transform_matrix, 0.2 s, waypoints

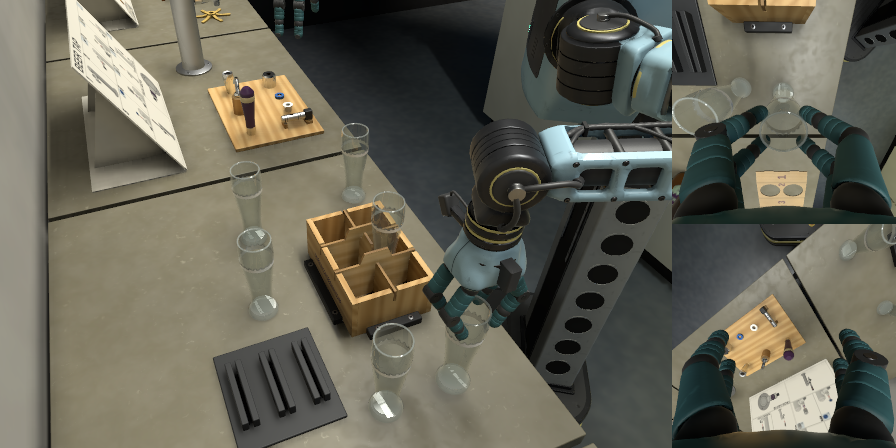R 558 -54 1083, 0 0 -100, 0 100 0, 112, tips 19 -66 131, 19 66 131, -19 66 131, -19 -66 131. L 192 517 967, -1 -1 -100, -83 -56 1, 32, tips 19 23 130, 19 -25 131, -19 -24 131, -19 22 130. Camera 265 959 1486, 16 -73 -67, -98 -21 0
right matrix: -1.000 0.000 -0.002 0.558 0.000 1.000 -0.003 -0.054 0.002 -0.003 -1.000 1.083; gripper: 0.112; thumb: 0.019 -0.066 0.131; index: 0.019 0.066 0.131; middle: -0.019 0.066 0.131; ring: -0.019 -0.066 0.131
left matrix: 0.561 -0.828 -0.006 0.192 -0.828 -0.561 -0.009 0.517 0.004 0.010 -1.000 0.967; gripper: 0.032; thumb: 0.019 0.023 0.130; index: 0.019 -0.025 0.131; middle: -0.019 -0.024 0.131; ring: -0.019 0.022 0.130

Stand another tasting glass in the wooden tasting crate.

right matrix: -1.000 0.001 -0.002 0.558 0.001 1.000 -0.002 -0.055 0.002 -0.002 -1.000 1.083
left matrix: 0.560 -0.828 -0.007 0.191 -0.828 -0.560 -0.010 0.516 0.004 0.011 -1.000 1.007; gripper: 0.017; thumb: 0.019 0.015 0.128; index: 0.019 -0.012 0.127; middle: -0.019 -0.011 0.127; ring: -0.019 0.012 0.127
